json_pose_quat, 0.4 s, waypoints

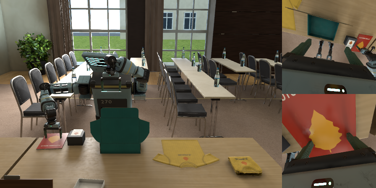R 332 -467 21, -1 -1 -100, -1 -100 1, 110. L 497 37 474, 0 0 -100, 0 -100 0, 110. Base. Camera 2166 222 941, -96 2 -29, 1 100 1
{"right": {"position": [0.332, -0.467, 0.021], "rotation": [0.003, 1.000, -0.004, -0.004], "gripper": 0.110}, "left": {"position": [0.497, 0.037, 0.474], "rotation": [0.000, -1.000, -0.001, 0.000], "gripper": 0.110}, "base": [0.000, 0.000, 0.000]}

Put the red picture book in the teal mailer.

{"right": {"position": [0.326, -0.464, 0.031], "rotation": [-0.004, 1.000, -0.011, 0.006]}, "left": {"position": [0.497, 0.038, 0.473]}}
